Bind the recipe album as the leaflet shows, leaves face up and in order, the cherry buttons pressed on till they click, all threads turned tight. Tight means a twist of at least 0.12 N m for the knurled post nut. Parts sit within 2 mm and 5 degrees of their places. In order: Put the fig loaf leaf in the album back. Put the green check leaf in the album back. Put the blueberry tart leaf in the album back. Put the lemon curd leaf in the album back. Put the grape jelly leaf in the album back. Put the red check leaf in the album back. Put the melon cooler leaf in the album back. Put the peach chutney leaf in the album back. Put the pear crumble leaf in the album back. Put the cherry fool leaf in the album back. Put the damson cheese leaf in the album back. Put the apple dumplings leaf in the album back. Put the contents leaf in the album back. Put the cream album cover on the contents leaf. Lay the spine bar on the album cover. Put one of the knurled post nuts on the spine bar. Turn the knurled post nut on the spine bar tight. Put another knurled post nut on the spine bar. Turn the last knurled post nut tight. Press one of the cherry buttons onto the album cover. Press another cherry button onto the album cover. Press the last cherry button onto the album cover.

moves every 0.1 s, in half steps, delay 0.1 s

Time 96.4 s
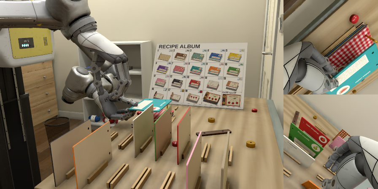C514 R474535399490599504596511473024t515530634i525571636m507570635r488572631e378487364 L488566465592496462494400494000t517458634i525443636m506444634r489446631e462555559

R454554436493502483500 Lt501483494
R470578463495502491500 Lt501483494
R487562485 Lt501483494
R495528497499500498500 Lt501483494m500501500
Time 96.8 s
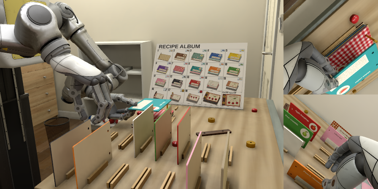C514 R467545388500600500596501472024t515530634i525571636m507570635r488572631e360488362 L488565465592496462494400494000t517458634i525443636m506444634r489446631e462555559

R499502502 Lt501483494
Lt501483494
Lt501483494r500503498
Lt501483494
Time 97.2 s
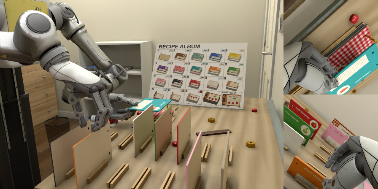C514 R466549387500600500596500472024t515530634i525571636m507570635r488572631e358489362 L488566465592496462494400494000t517458634i525443636m506444635r489446631e462555559

R501498504 Lt501483494
R501496504 L501498504t501483494r500502499
R501496504 Lt501483494
Lt501483494
